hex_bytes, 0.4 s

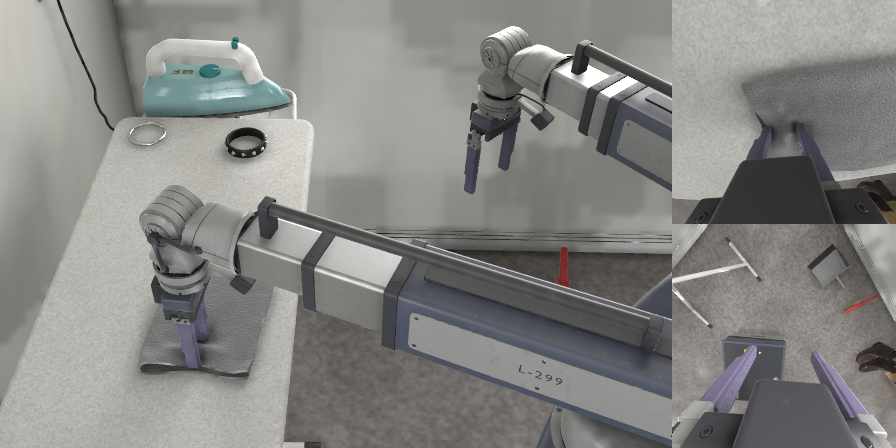R 250 863 1056, 0 100 0, 73 0 68, 80. L -200 863 689, -1 100 0, 14 0 99, 37. Camera 1760, -1 68 73, 100 1 0

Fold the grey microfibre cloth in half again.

8007FF8008008008000008078058008037F07FDC04
